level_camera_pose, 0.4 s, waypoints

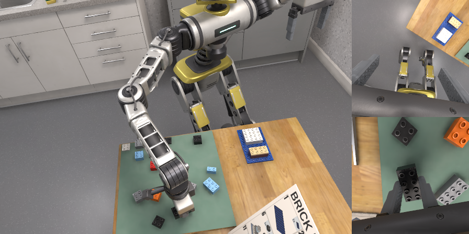R -77 770 337, 0 100 0, -40 0 92, 30. L 354 437 744, 0 100 0, -92 0 -40, 110. Base. Camera 823, -9 72 69, 99 13 0
R481692334500600500460500592030 L589609436500600500408500460110 B500500500

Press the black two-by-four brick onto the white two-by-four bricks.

R494683348500600500442500582001
